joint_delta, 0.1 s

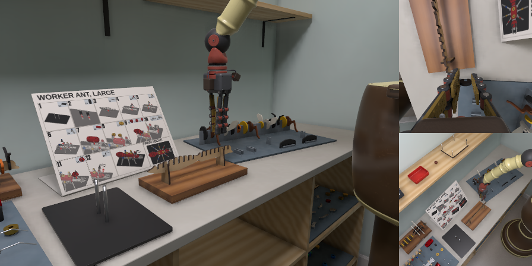R joints -47 24 44 75 0 36 -58, 434 439 138, 0 -1 -100, 96 26 0, 24. Torso joints 352. Base. Camera -431 849 338, 90 -36 -23, -37 -93 0

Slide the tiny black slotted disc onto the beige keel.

R455516490483504508532496 B500500500
